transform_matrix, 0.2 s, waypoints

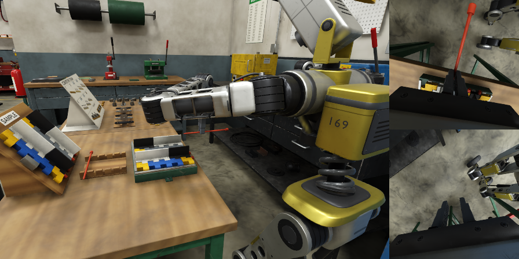R 291 -215 153, 0 0 -100, -91 41 0, 28. L 405 205 97, 0 1 -100, -99 10 0, 4. Base. Camera -355 612 412, 85 -41 -34, -43 -90 2
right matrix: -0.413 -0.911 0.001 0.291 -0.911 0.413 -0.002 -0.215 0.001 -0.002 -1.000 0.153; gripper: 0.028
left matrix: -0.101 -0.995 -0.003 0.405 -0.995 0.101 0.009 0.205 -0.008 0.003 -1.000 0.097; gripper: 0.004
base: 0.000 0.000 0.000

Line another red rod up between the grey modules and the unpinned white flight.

right matrix: -0.414 -0.910 -0.001 0.290 -0.910 0.414 -0.004 -0.215 0.004 0.000 -1.000 0.153
left matrix: -0.110 -0.994 -0.002 0.405 -0.994 0.110 0.006 0.199 -0.005 0.002 -1.000 0.057; gripper: 0.000
